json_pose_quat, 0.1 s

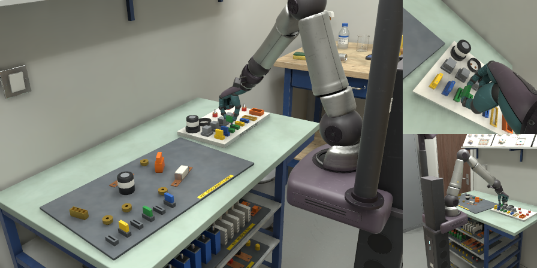R 518 -136 81, 0 0 -100, 100 1 0, 14, tips 15 26 124, 15 65 125, 7 45 63, -10 42 56, -22 42 51. Base. Camera -256 1037 654, 56 -72 -41, -80 -60 -4
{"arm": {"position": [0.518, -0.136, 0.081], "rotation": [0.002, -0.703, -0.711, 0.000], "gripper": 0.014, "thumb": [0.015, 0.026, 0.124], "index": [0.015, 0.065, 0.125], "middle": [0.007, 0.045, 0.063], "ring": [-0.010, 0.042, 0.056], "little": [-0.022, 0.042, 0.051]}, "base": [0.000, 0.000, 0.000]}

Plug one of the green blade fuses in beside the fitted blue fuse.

{"arm": {"position": [0.519, -0.138, 0.068], "rotation": [0.002, -0.706, -0.708, 0.001], "gripper": 0.000, "thumb": [0.016, 0.041, 0.120], "index": [0.017, 0.052, 0.121], "ring": [-0.010, 0.041, 0.057]}}
